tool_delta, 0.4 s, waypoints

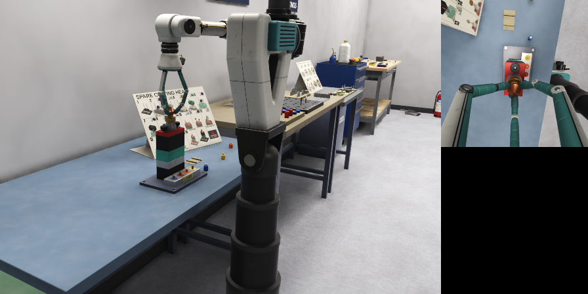R -172 285 1374, 0 100 0, 57 0 -82, 22, tips 0 -18 198, 14 8 199, -15 10 199. Base. Camera 548, 1 29 96, 100 -3 0

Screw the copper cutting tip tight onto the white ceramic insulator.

R500499499500500619485t500518494i474487489m524484489 B500500500
